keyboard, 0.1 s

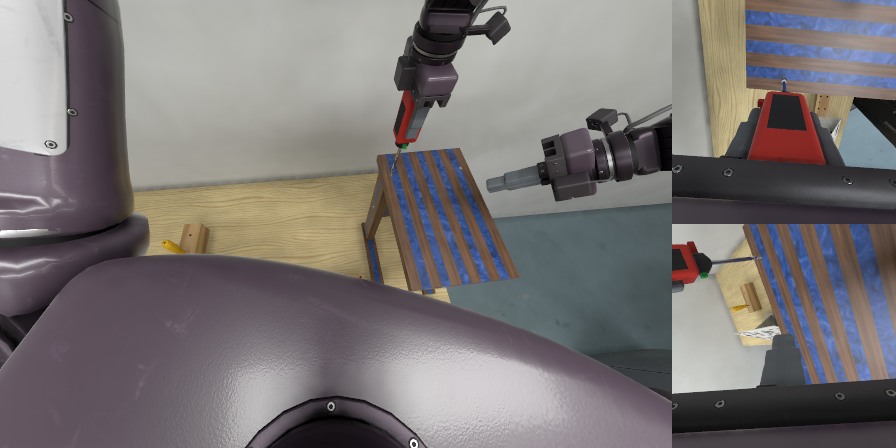R 295 344 246, -69 71 18, 68 71 -17, 0. L 141 308 367, 0 100 1, 11 1 -99, 42. Base. Camera 912, 0 90 43, 100 0 0

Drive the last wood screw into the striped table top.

L> x10
